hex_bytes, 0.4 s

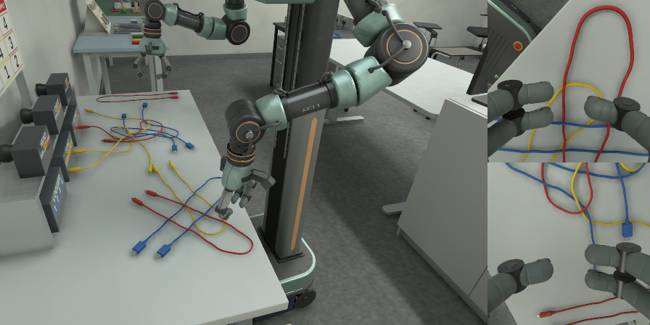R -312 413 1208, -8 100 -4, -99 -8 -11, 24, tips 0 -21 130, 12 20 130, -12 20 131. L 0 514 611, -6 99 8, -50 4 -87, 23, tips 0 21 130, 12 -20 131, -12 -20 131. Base. Camera 580, 2 53 85, 100 -5 0

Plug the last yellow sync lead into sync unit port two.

7F8800801800800800CF68008008008008008008008008007FE7FC7FF800800800D078008008008008008008008008007B15564EE
